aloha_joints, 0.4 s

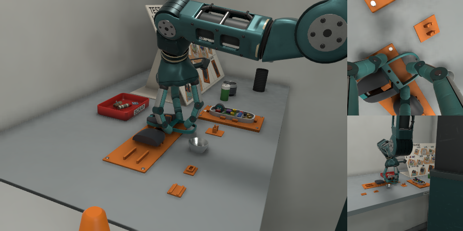R joints 30 4 91 -32 -83 -130, 319 -211 26, -20 10 -97, -10 99 12, 47, tips 0 -42 153, 9 5 152, -37 21 152. Torso joints 813. Base. Camera 408 441 307, -9 -92 -38, -99 7 8
[0.532, 0.074, 1.593, -0.562, -1.449, -2.272, 0.32, 0.000, -0.042, 0.153, 0.009, 0.005, 0.152, -0.037, 0.021, 0.152, 0.813, 0.000, 0.000, 0.000]

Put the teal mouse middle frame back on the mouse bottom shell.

[0.532, 0.074, 1.592, -0.560, -1.448, -2.274, 0.20, 0.000, -0.025, 0.150, 0.009, 0.005, 0.152, -0.027, 0.015, 0.152, 0.813, 0.000, 0.000, 0.001]
